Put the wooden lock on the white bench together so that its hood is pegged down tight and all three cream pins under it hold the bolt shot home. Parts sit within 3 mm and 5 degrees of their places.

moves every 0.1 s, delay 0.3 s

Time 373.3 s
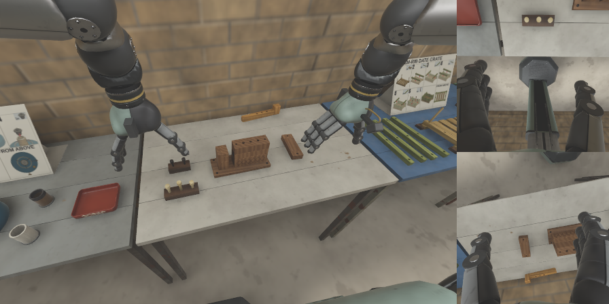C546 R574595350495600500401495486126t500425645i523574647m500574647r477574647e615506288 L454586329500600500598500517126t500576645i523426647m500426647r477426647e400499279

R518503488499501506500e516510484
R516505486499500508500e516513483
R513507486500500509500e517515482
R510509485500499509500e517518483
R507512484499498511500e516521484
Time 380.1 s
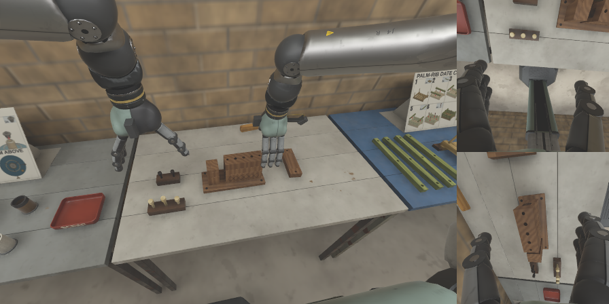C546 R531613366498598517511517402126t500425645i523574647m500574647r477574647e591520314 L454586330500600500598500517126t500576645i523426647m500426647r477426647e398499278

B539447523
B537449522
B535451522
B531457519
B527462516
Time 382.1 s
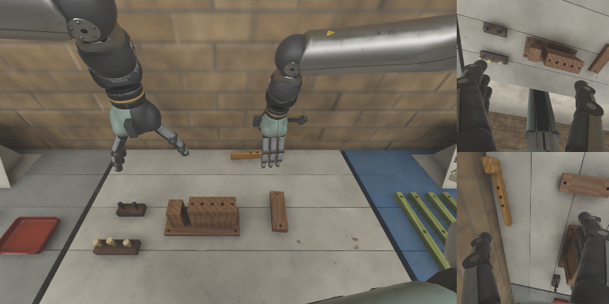C546 R531613366498598517511517402126t500425645i523574647m500574647r477574647e592520317 L454586329500600500598500517126t500576645i523426647m500426647r477426647e400499279

Li500483491r500483491
Li500477486r500477486
hold
Li500489491r500489491
Li500495496r500495496
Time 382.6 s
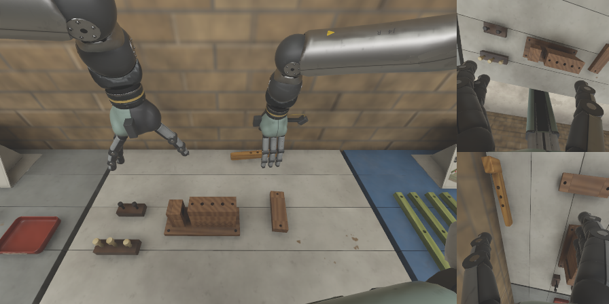C546 R531613366498598517511517402126t500425645i523574647m500574647r477574647e592520317 L454586329500600500598500517126t500576645i523412640m500426647r477412640e400499279

hold
R500501501t500502500i500498500m500498500r500498500 L499500498500499500500t500498500m500502500
R499507506t500505500i500495500m500495500r500495500 L496504496500496500500t500494500m500506500e499498498
R498514513499500500500t500508500i500492500m500492500r500492500 L491508494500492500500t500491500m500509500e497497494
R497523522498500500500t500510500i500490500m500490500r500490500 L485513491500487500500t500490500m500510500e489503494
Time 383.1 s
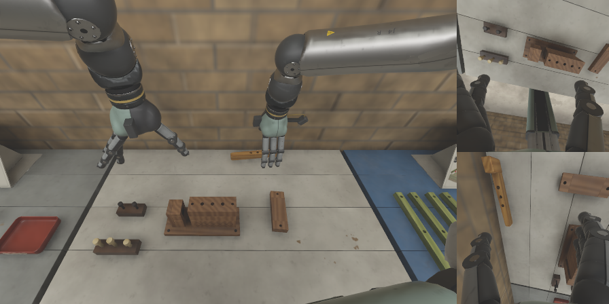C546 R531613366498598517511517402126t500425645i523574647m500574647r477574647e592520317 L454586329500600500598500518126t500576645i523397629m500426647r477397629e400499279

R496530529498500500500t500510500i500489500m500489500r500489500 L481518488500483500500t500490500m500510500e481511495
R495533532498500499500t500508500i500489500m500489500r500489500 L479520487500482500500t500491500m500510500e479514495
R495533532498500499500t500507499i500489499m500489499r500489499 L479519487500482500500m500511500e479514495
R495533532498500500500t500506500i500489500m500489500r500489500 L479519486500481500500t500494500m500511500e480514494
R496532531499500500500t500506500i500489500m500489500r500489500 L479519486500481500500t500494500m500511500e481514494
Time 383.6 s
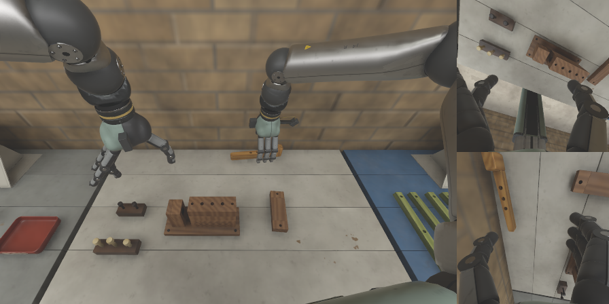C546 R529625378498599514511514402105t500437646i523560647m500560647r477560647e586525322 L447593325500600500592500539106t500563645i523397629m500440647r477397629e395500276

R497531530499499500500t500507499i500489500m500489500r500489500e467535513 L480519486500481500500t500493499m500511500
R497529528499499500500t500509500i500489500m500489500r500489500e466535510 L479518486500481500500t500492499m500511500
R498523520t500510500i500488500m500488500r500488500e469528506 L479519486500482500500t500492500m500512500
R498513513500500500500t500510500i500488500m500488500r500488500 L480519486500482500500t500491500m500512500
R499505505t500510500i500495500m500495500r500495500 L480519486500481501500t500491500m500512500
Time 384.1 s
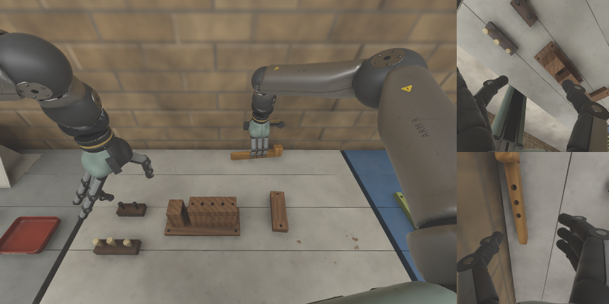C546 R527643395499600509511509401080t500446645i523544647m500544647r477544647e569540330 L436604318500600500572500569081t500554645i523397629m500456647r477397629e383508271

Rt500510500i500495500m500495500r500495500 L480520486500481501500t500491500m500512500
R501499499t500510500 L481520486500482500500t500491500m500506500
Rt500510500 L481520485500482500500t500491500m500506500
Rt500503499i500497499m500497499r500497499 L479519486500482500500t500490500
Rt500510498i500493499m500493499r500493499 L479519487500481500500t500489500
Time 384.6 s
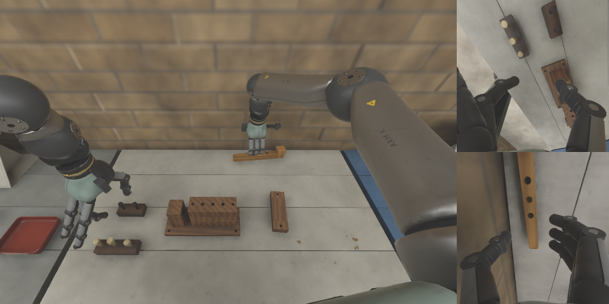C546 R526649401499600508512508401056t500459645i523532647m500532647r477532647e560549332 L424615311500600500543500590052t500543645i523397629m500473647r477397629e373517265

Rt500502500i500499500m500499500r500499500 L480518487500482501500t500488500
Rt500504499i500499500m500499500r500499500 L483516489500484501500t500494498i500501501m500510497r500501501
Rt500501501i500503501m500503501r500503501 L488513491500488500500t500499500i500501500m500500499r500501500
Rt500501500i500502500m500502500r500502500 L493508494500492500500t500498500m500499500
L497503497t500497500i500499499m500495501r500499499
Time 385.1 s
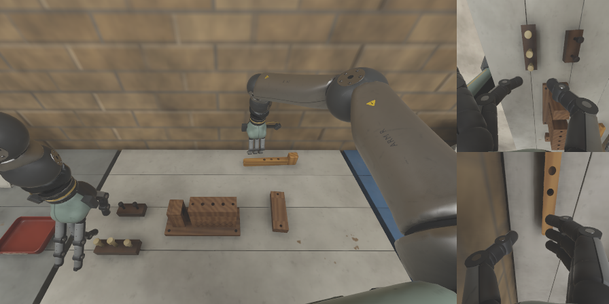C546 R526649401499600508512509401042t500468645i523527646m500527646r477527646e560549332 L413626305500600500510500599034t500529645i523397629m500477647r477397629e365527257

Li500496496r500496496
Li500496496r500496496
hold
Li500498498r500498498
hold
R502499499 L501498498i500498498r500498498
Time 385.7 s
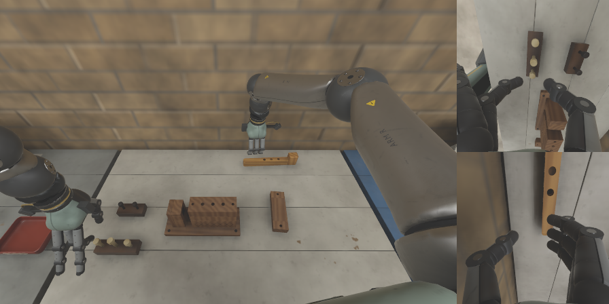C546 R526649401499600508512509401043t500469645i523530646m500530646r477530646e560549332 L410630303501600500500500600031t500525645i523400632m500477646r477400632e362531253

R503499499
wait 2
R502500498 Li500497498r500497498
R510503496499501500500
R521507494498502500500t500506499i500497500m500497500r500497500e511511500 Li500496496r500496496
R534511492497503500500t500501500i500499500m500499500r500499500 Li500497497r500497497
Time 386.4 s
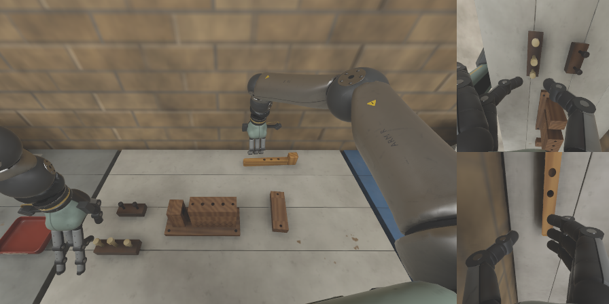C546 R527649401499600508512509401043t500469645i523530646m500530646r477530646e560549332 L410629302501600500501500600031t500525645i523402633m500477646r477402633e362531253

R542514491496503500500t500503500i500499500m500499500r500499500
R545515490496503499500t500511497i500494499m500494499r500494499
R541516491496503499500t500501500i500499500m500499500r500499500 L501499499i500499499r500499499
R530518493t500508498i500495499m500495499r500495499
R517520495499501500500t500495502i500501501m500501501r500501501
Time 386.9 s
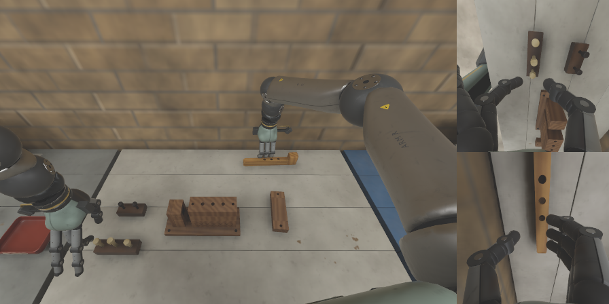C546 R540654398499600504508504400039t500471644i523528646m500528646r477528646e569552331 L410629302501600500501500600031t500525645i523398630m500477646r477398630e362531253

R508519497
R503517498i500502501m500502501r500502501
R500510499
Rt500499500
hold
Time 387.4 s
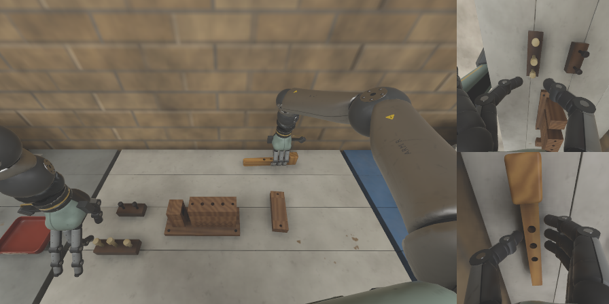C546 R554664395500600500505500400034t500474644i523526647m500526647r477526647e574558330 L410629302501600500501500600031t500525645i523398629m500477646r477398629e362531253

hold
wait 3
R500498499
hold
hold
hold
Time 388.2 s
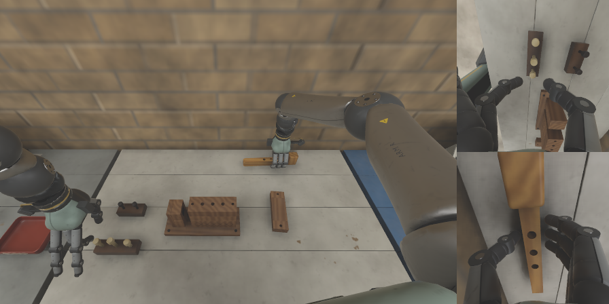C546 R554667395500600500505500400037t500472645i523526647m500526647r477526647e573560331 L410629302501600500501500600031t500525645i523397629m500477646r477398629e362531253

Rt500504500i500496500m500496500r500496500
R500499499t500505500i500495500m500494500r500494500
Rt500505500i500494500
Rt500505500i500494500m500494500r500494500
Rt500505500i500494500m500494500r500494500
Rt500505500i500494500m500494500r500494500
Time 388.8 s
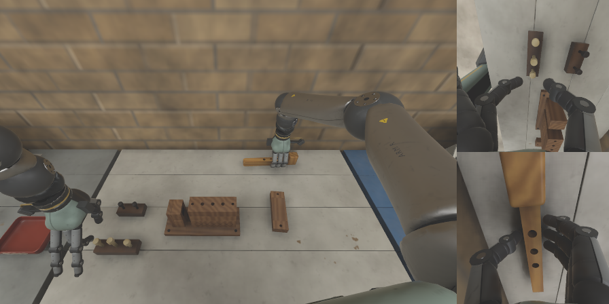C546 R553667396500600500505500400030t500475645i523523647m500522647r477522647e573560331 L410629302501600500501500600031t500525645i523397629m500477646r477398629e362531253

Rt500505500i500494500m500494500r500494500
Rt500504499i500498499m500497499r500497499
R500500499t500514495i500494497m500493497r500493497
Rt500522490i500489495m500489495r500489495
Rt500525488i500488495m500487495r500487495
Ri500487495m500487495r500487495
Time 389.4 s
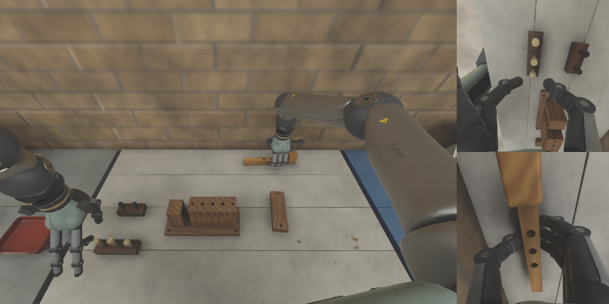C546 R553666396500600500505500400021t500478646i523517647m500517648r477517648e573560331 L410629303501600500501500600031t500525645i523397629m500477646r477398629e362531253

R500493498
R501484498
R501473494
R501466486
R501469474
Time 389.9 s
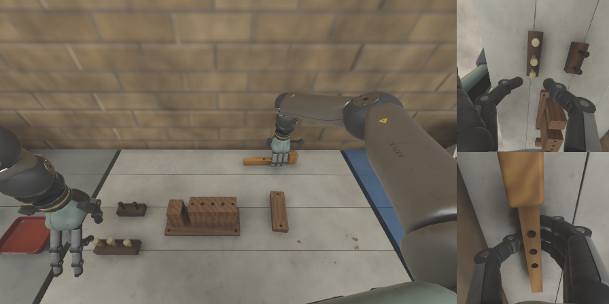C546 R553666395500600500505500400018t500480645i523516646m500516647r477516647e573559331 L410629302501600500501500600031t500525645i523397629m500477646r477398629e362531253

R501481459499501500500
R501491450
R501495447498501501500
R501496447
R501496447499501500500
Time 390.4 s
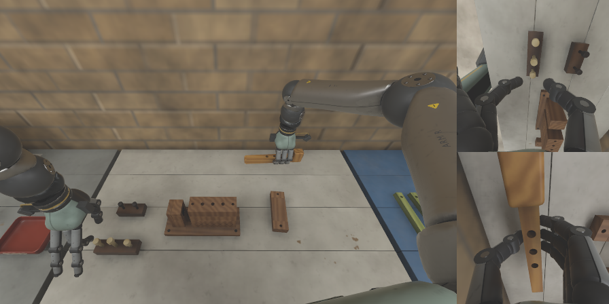C546 R553653385501600500504500400018t500480645i523516646m500516647r477516647e588548326 L410629302501600500501500600031t500525645i523397629m500477646r477398629e362531253

R501496447499501500500
R502496446498502500500
R502496447
R501496448498501500500e518499486
R497497450e512499490
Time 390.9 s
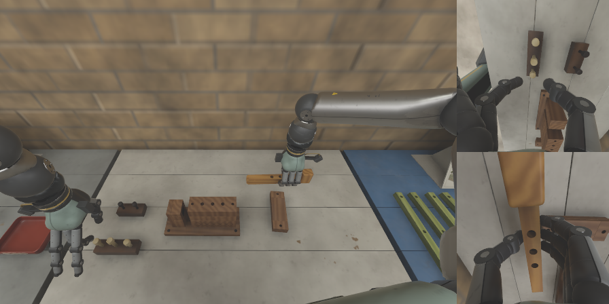C546 R554651356500600499502499400018t500480644i523516646m500516647r477516647e607547316 L410629303501600500501500600031t500525645i523397629m500477646r477398629e362531253

R490497457499501500500e504500497
R484498468
R481499485 L500499500501499500500
R485500496
R493499499 L500499499500500500500
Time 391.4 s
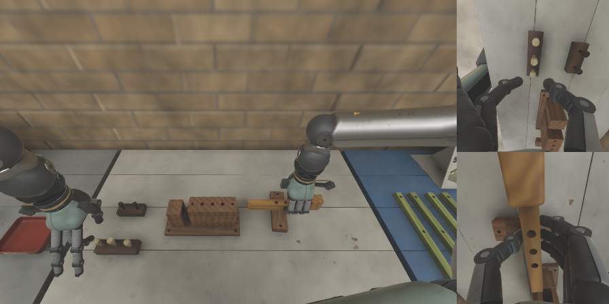C546 R552650330500600497500497400018t500480644i523516646m500516647r477516647e615548310 L410629303500600500501500600031t500525645i523397629m500477646r477398629e362531254

hold
hold
hold
R496499499500500501500
R491499498
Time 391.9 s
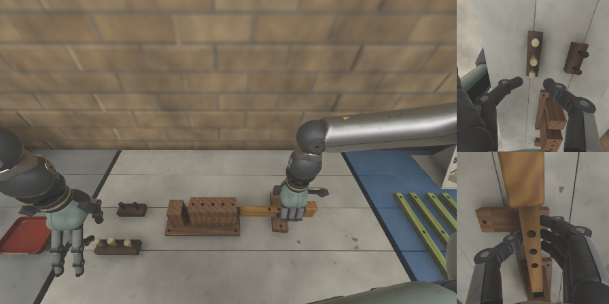C546 R546650325501600497499497400018t500480644i523516646m500516647r477516647e611548313 L410630303501600500500500600031t500525645i523397629m500477646r477398629e362531254

R489499498
R489499498
R488499498501500501500
R487499499
R481499499
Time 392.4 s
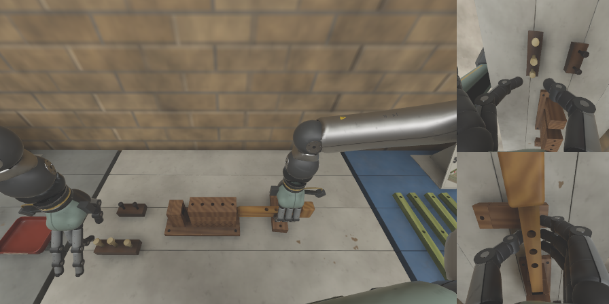C546 R543650325500600496500496400018t500480644i523516646m500516647r477516647e609548315 L410630303500600500500500600031t500525645i523397629m500477646r477398629e362531254

R475499499e474497515
R471499499
R469498499
R470498499
R472499498
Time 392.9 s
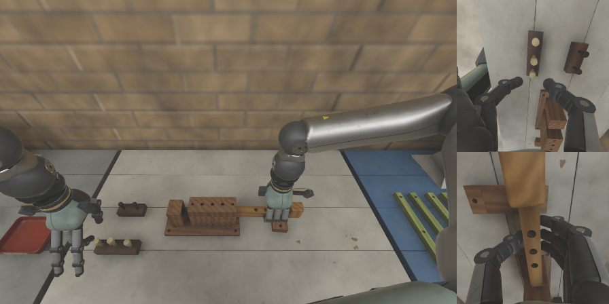C546 R534649325499600497500497400018t500480644i523516646m500516647r477516647e600547320 L410629303500600500500500600031t500525645i523397629m500477646r477397629e362531254

R476499499
R481498499
R490498499
R498499498
hold
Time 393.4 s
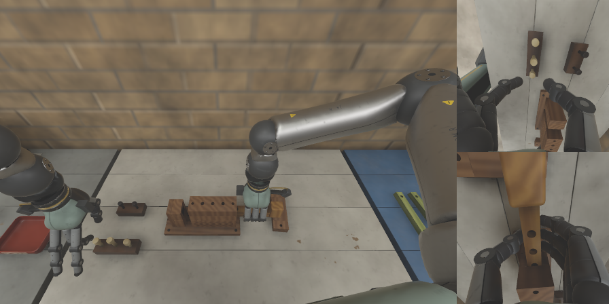C546 R518649325499600497499497400018t500480644i523516646m500516647r477516647e586547327 L410628303501600500500500600031t500525645i523397629m500477646r477398629e362531253

hold
Rt500518493i500490497m500490497r500490497
Rt500506498i500497499m500496499r500497499
Rt500499500i500501500m500501500r500501500
hold
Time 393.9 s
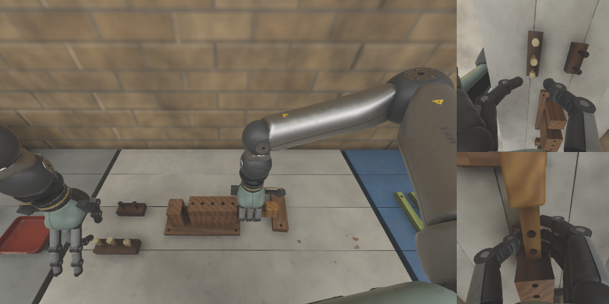C546 R515648325499600497499497400018t500480645i523516647m500516647r477516647e583547328 L410628303501600500500500600031t500525645i523397629m500477646r477398629e362531253

Ri500501500m500501500r500501500
Rt500500499i500501500m500501500r500501500
Rt500498500i500503500m500503500r500503500
Rt500494500i500507500m500508500r500508500
Rt500489500i500510500m500511500r500511500
Ri500509500m500510500r500510500
Rt500495500
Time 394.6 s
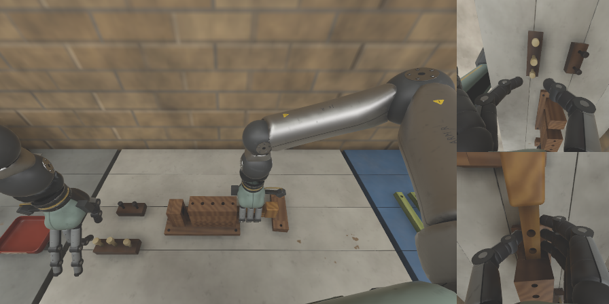C546 R515648325499600497500497400025t500477645i523519647m500519647r477519647e583547328 L410628303501600500500500600031t500525645i523397629m500477646r477398629e362531253

Ri500503500
R502500500
R510500500i500501500
R520500499
R533499500501500500500e528495489
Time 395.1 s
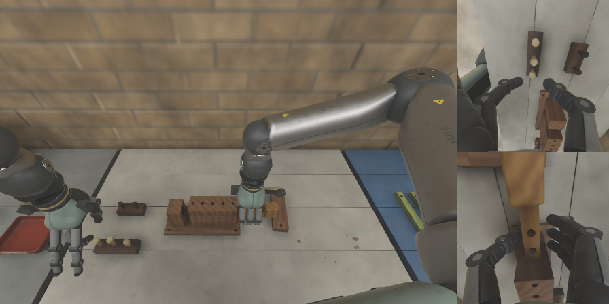C546 R516648325499600497500497400044t500468645i523529647m500530647r477530647e583547328 L410628303501600500500500600031t500525645i523397629m500477646r477398629e362531253

R543499500e537496483
R548499500501500500500
R548499500501500499500
R545497501501500499500
R538498503
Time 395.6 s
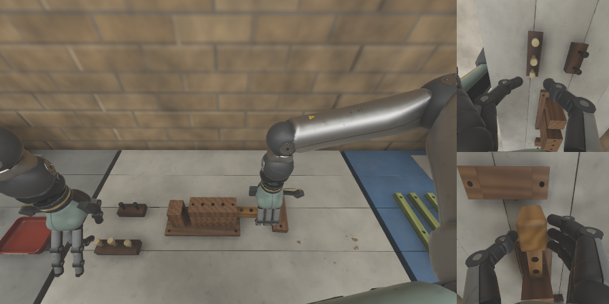C546 R531649325499600498500498400045t500468645i523530647m500530647r477530647e596547323 L410629303501600500500500600031t500525645i523397629m500477646r477397629e362531254

R523499511501500500500
R508500518
R492500517
R480500510e478495517
R475499504
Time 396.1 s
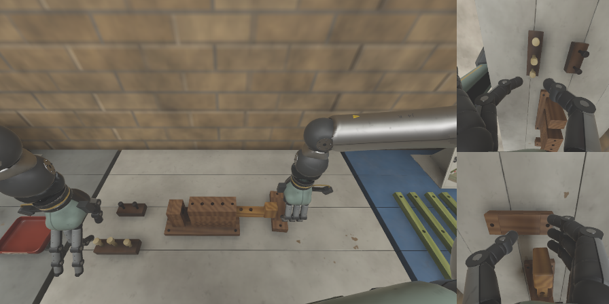C546 R549649329499600500500500400045t500468645i523530647m500530647r477530647e614548311 L410629303500600500500500600031t500525645i523397629m500477646r477397629e361531254

R473498500
R473498499
R474499499
R473499499
R474500499
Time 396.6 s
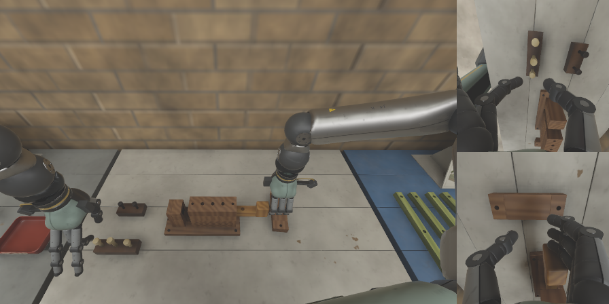C546 R540648333500600500500500400045t500468645i523530647m500530647r477530647e605546318 L410629303501600500500500600031t500525645i523397629m500477646r477397629e362531253

R480500499r500500499
R487499499
R490499499
R492499499
hold
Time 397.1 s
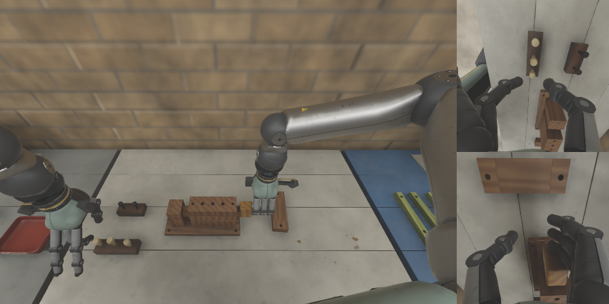C546 R526648333500600500500500400045t500468645i523530647m500530647r477530646e593547324 L410629303501600500500500600031t500525645i523397629m500477646r477397629e362531253

R498499500500500500500
R501499500500497500500
R504498499500493500500r500500501
R509497499500488500500
R514497499500485500500e510494495
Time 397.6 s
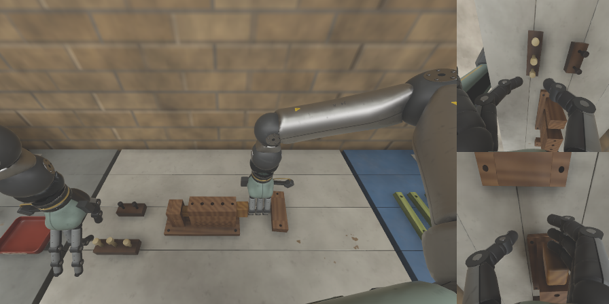C546 R523648333500600500500500400045t500468645i523530647m500530647r477530646e589547326 L410629303500600500500500600031t500525645i523397629m500477646r477397629e362531253

R516497499500483500500e511493494
R515496499500482500500
R514496499500481500500
R514495499500481500500
R513494499500482500500
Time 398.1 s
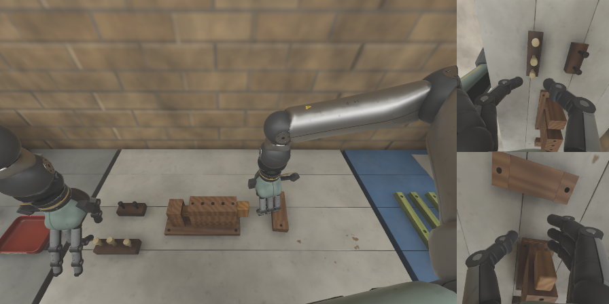C546 R529647333500600500527500404045t500468645i523530647m500530647r477530647e594544324 L410628303501600500500500600031t500525645i523397629m500477646r477397629e362530253

R513493500500483500500
R512492501500482500500
R512491500500482500500
R512491500500482500500
R512493501501482500500e508493494
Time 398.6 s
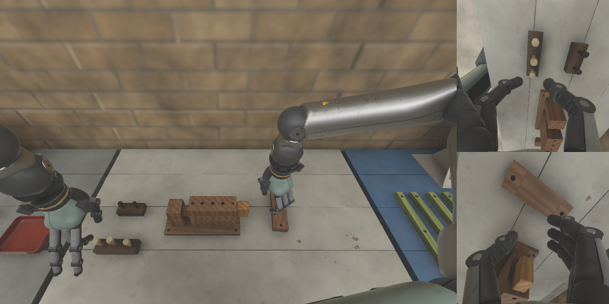C546 R536644333500600499558500419045t500468645i523530647m500530647r477530647e601542320 L410628303501600500500500600031t500525645i523397629m500477646r477397629e362530253

R511498501501482500500e506495495
R510504501500482500500 L501501499
R509509500500483500500 L501507499
R507511501500482500500 L501513500
R505513500500482500500 L501522500
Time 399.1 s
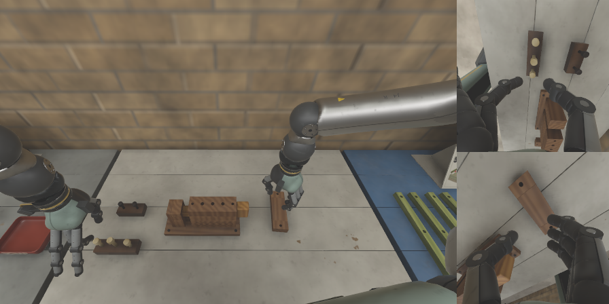C546 R542642334500600500583500444045t500468645i523530647m500530647r477530647e606539316 L410629303500600500500500600031t500525645i523397629m500477646r477397629e362530254

R504513500500482500500 L500529499e499519510
R504512500500483500500 L500528499e498520509
R504511500500484500500 L500523499e499518507
R503508499500488500500 L500518499e499515505
R503505499501492500500 L501514499e499513503
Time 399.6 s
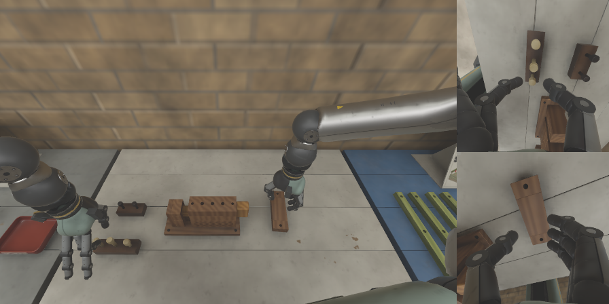C546 R545648335500600500597500475045t500468645i523530647m500530647r477530647e607542315 L410640303500600499500501600031t500525645i523397629m500477646r477397629e362536257

R501502499501496501500 L501506499
hold
R501499499500500500500 L500499499
hold
L500500499t500499500m500501500
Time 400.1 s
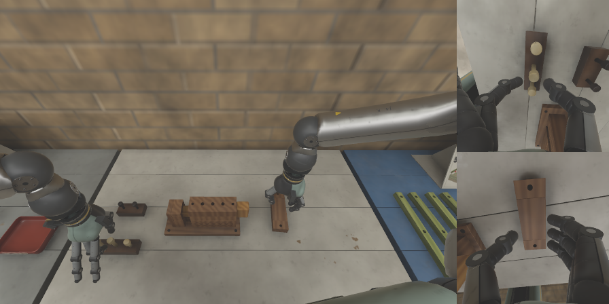C546 R546652335500600500600500491045t500468645i523530647m500530647r477530647e608544315 L410648303500600500500500600030t500525645i523397629m500477646r477397629e361543259

L500504499t500495500m500505500
L500508500t500492500m500508500
L500510500t500498500m500501500
L500509499501500501500t500493498i500502502m500510497r500502502e501508504
L500505499t500499500i500500501m500501500r500500501e500507502
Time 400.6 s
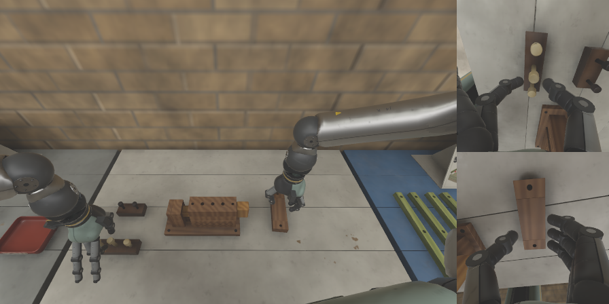C546 R546652335500600500600500491045t500468645i523530647m500530647r477530647e607544316 L410649303501600500500500600026t500523645i523397629m500479646r477397629e361544259

Lt500496501m500503501
Lt500498499m500503499
Lt500487495i500503502m500519492r500503502
Lt500480490i500505504m500531483r500505504
Lt500478489i500507505m500532482r500507505
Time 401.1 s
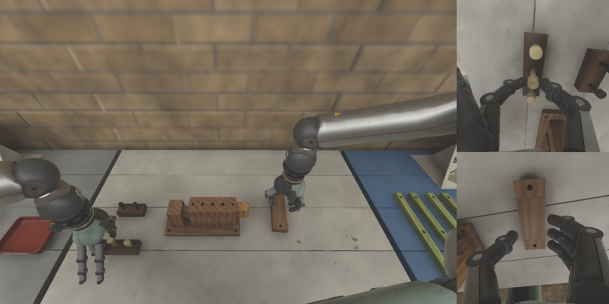C546 R546653335500600500600500491045t500468645i523530647m500530647r477530647e607544316 L410653303500600501500499600016t500518645i523398630m500484646r477398630e361547260

Rt500499500i500502500m500501500r500502500 L501497499i500506504r500506504
Rt500495500i500505500m500505500r500505500 L500489499t500479490i500504502m500530483r500503502
Rt500492500i500509500m500508500r500509500 L500477499r500501501
R500499499t500489500i500511500m500511500r500511500 L502463500i500499499
Rt500488500i500512500m500512500r500512500 L505453501499500500500
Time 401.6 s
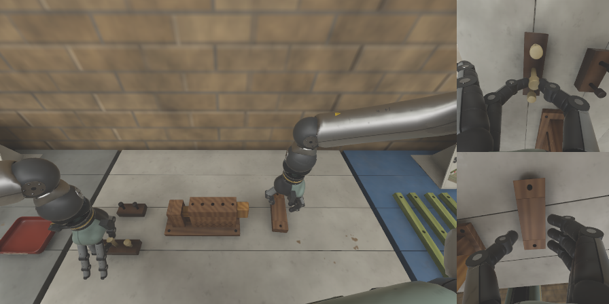C546 R546653335500600500600500491045t500468645i523531647m500531647r477531647e607544316 L410652303500600500500500600009t500515643i523411640m500489645r477411640e361547260

L514451503e507474505
Rt500494500 L526455507e515464516
L538467511t500481491m500528484e524466530
L546477514e529473539
L551483516e533480542
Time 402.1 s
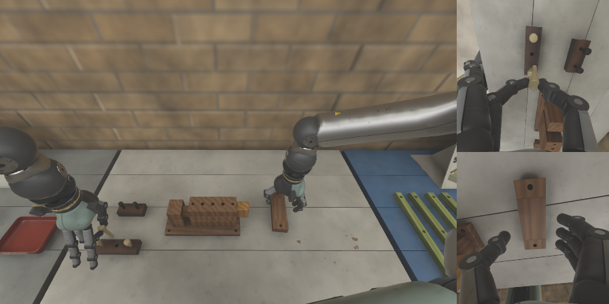C546 R546652335500600500600500491070t500456645i523544647m500544647r477544647e608544316 L413632304500600500500500600008t500514643i523416643m500489645r477411640e362538257

L552486516e536484541
L551487515e538487538
L551487514500500499500e541481533
L550488514e545478528
L550487516e546483525
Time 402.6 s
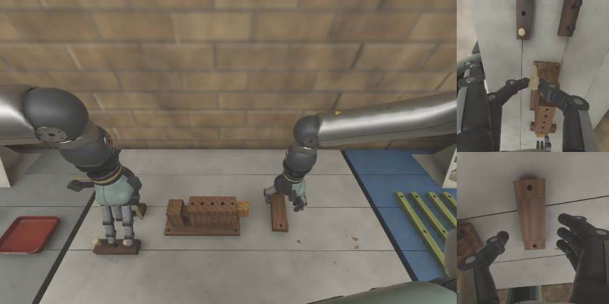C546 R546652335500600500600500491075t500453645i523545647m500545647r477546647e607544315 L440618313499600500500500600008t500514643i523416643m500489645r477411640e378523276

L551487516500500499500e544491523
L549488514e543495521
L542494512
L533502510
L518511505
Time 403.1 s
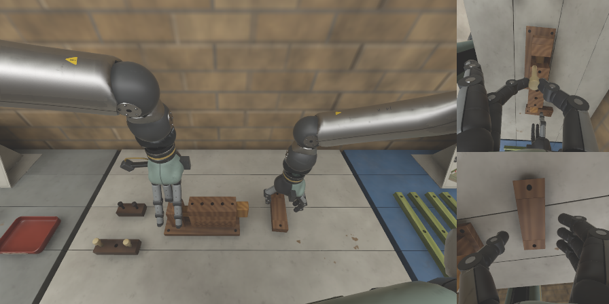C546 R546652335500600500600500491075t500453645i523545647m500545647r477546647e607544315 L467612322500600499500501600008t500514643i523416643m500489645r477411640e401514292

L505515501
L499510499
L498503498500500500500
hold
hold
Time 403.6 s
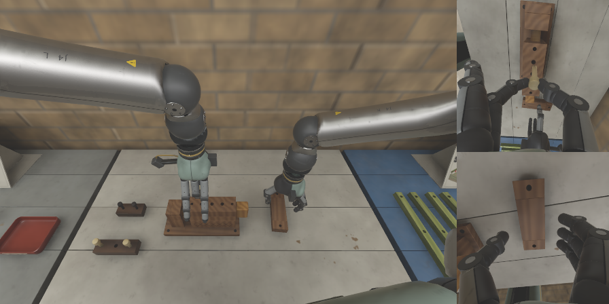C546 R546652335500600500600500491075t500453645i523545647m500545647r477546647e607544315 L479615325500600499500501600008t500514643i523416643m500489645r477411640e415516299

hold
L499499499
R498499499 L498499499
L497499499
hold
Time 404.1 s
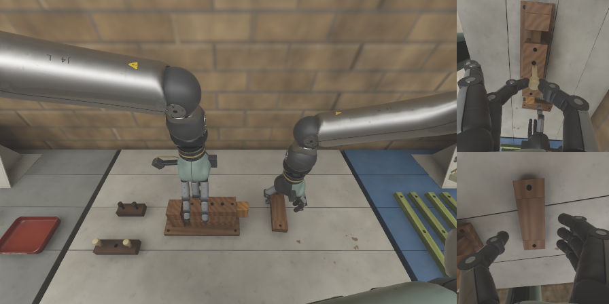C546 R546652335500600500600500491075t500453645i523545647m500545647r477546647e607544315 L479616325500600499500501600008t500514643i523416643m500489645r477411640e415517299

hold
hold
L499503498499500500500
L499507498
L499509498
L499510499
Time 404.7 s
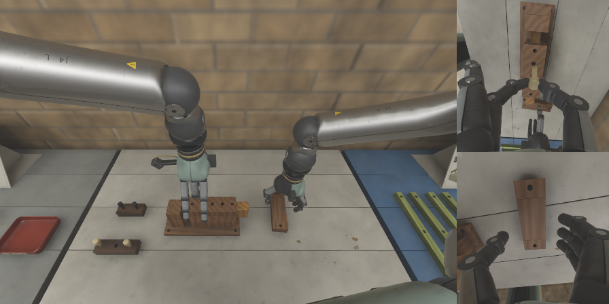C546 R546652335500600500600500491075t500453645i523545647m500545647r477546647e607544315 L479616325500600499500501600008t500514643i523416643m500489645r477411640e415517299

R499499499 L499513498
L499516498
L499521499
L499523499e505513507
L499522499e505512506
